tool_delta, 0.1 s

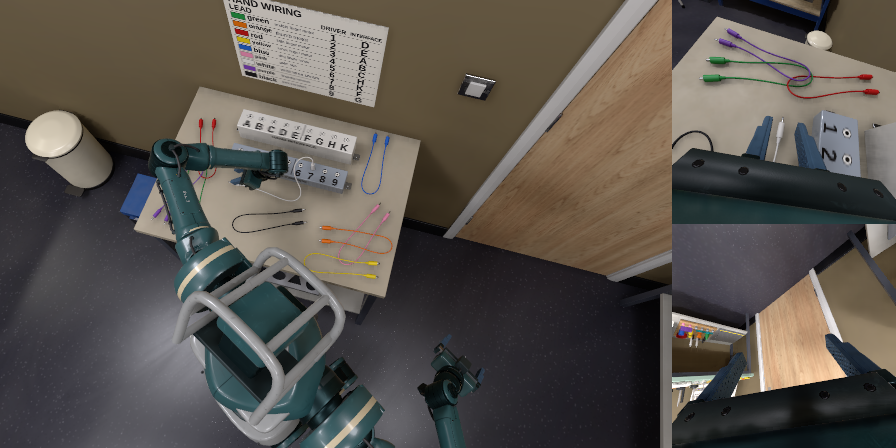R 387 1245 91, 52 71 48, -68 0 73, 110. L -279 1272 644, -69 71 14, 20 0 98, 32. Base. Camera 1344, 3 93 35, 100 -3 0

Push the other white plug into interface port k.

L494501508500500500497 B500500500
